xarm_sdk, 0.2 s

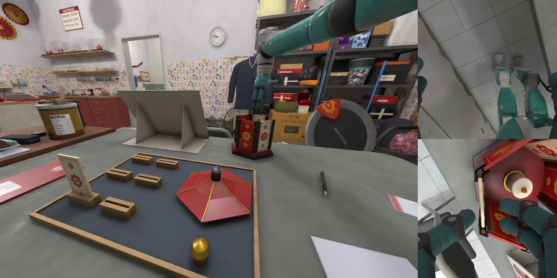R 452 -685 184, 0 3 -100, -14 99 3, 25, tips 0 -22 146, 12 21 146, -12 21 147. L 426 236 332, 0 0 -100, 0 -100 0, 126, tips 0 75 145, 12 -74 147, -12 -74 147. Base. Head -46 20. Camera 168 -67 272, 66 -67 -34, -72 -70 0
right.set_servo_cartesian([451.9, -685.1, 184.4, 178.4, 0.2, -172.0])
right.set_gripper_position(171)
right.move_thumb(0.0, -21.7, 145.7)
right.move_index(11.5, 21.0, 146.2)
right.move_middle(-11.5, 20.6, 146.6)
left.set_servo_cartesian([426.1, 236.2, 332.2, 179.9, 0.0, 0.0])
left.set_gripper_position(850)
left.move_thumb(0.0, 75.1, 145.4)
left.move_index(11.5, -74.1, 146.5)
left.move_middle(-11.5, -74.1, 146.5)
base.move(0.0, 0.0, 0.0)
head.move(-45.8, 19.9)

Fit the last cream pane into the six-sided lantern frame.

right.set_servo_cartesian([459.5, -644.1, 202.4, 178.4, 0.2, -170.5])
right.set_gripper_position(172)
right.move_thumb(0.0, -21.8, 145.7)
right.move_index(11.5, 21.1, 146.2)
right.move_middle(-11.5, 20.7, 146.6)
left.set_servo_cartesian([426.1, 236.1, 332.0, 179.9, 0.0, 0.0])
